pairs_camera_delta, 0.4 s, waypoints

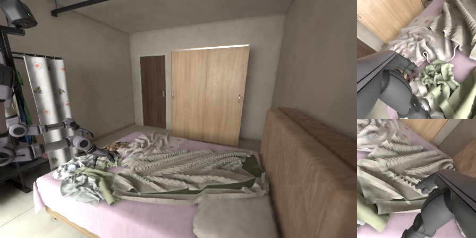R -514 305 1011, -1 97 25, 66 -18 73, 96, tips 15 -12 123, 26 105 124, 5 106 125, -16 106 122, -40 102 103. L -880 200 1414, -1 97 25, -62 19 -76, 96, tips 15 12 123, 26 -105 124, 5 -106 125, -16 -106 122, -40 -102 103. Base. Camera 1380, 1 -97 -25

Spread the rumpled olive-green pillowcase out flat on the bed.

R: position x=-1 y=+98 z=+26 thumb thumb_x=+0 thumb_y=+0 thumb_z=+0 index index_x=+0 index_y=+0 index_z=+0 middle middle_x=+0 middle_y=+0 middle_z=+0 ring ring_x=+0 ring_y=+0 ring_z=+0 | L: position x=-1 y=+97 z=+25 | base forward=+0 left=+0 turn_left=+0.0
